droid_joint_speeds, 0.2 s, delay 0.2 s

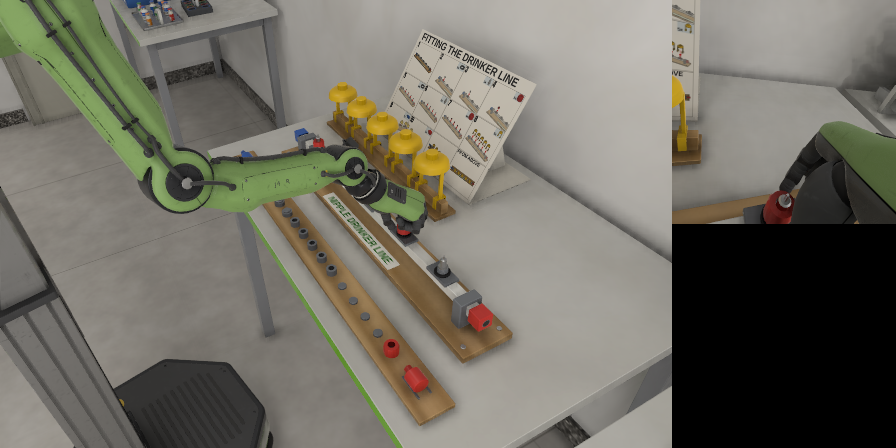R joints 9 19 69 -42 55, 538 -349 100, 20 19 -96, 69 -73 0, 19, tips 15 23 124, 15 71 125, 6 43 74, -10 40 66. Torso joints 937. Base. Camera -48 -939 786, 45 63 -63, 78 -62 -7

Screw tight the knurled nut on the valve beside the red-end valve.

[0.08, -0.03, -0.03, -0.10, -0.69, 0.80, 0.000, 0.000, 0.000, 0.000, 0.000, 0.000, 0.000, 0.000, 0.000, 0.000, 0.000, 0.000, 0.000, 0.000, 0.000, 0.00]
